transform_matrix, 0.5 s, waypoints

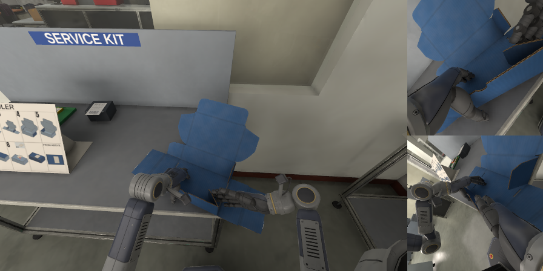R 281 -78 948, -54 81 -22, 81 43 -40, 33, tips 55 103 75, 27 146 94, 4 156 99, -18 145 98, -40 123 85. L 425 75 866, 1 1 -100, -89 45 -1, 96, tips 16 8 123, 21 -106 124, 4 -106 125, -12 -106 122, -28 -104 103. Base. Camera 111 -4 1476, 71 -3 -71, -5 -100 0
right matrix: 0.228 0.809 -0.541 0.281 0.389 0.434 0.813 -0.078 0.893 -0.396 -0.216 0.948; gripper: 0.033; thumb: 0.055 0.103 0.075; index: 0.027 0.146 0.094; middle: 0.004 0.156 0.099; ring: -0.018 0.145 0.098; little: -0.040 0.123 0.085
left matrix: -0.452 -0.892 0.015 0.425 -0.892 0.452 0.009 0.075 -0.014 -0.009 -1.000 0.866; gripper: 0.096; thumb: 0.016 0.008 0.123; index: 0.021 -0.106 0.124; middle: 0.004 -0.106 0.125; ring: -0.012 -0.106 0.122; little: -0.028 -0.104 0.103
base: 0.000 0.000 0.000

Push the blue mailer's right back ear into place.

right matrix: 0.168 0.843 -0.510 0.285 0.351 0.432 0.830 -0.132 0.921 -0.319 -0.224 0.960; gripper: 0.031; index: 0.027 0.144 0.096; little: -0.040 0.122 0.086
left matrix: -0.458 -0.888 -0.036 0.421 -0.889 0.457 0.025 0.074 -0.006 0.044 -0.999 0.855; gripper: 0.084; middle: 0.005 -0.098 0.127; ring: -0.012 -0.107 0.122; little: -0.028 -0.105 0.102
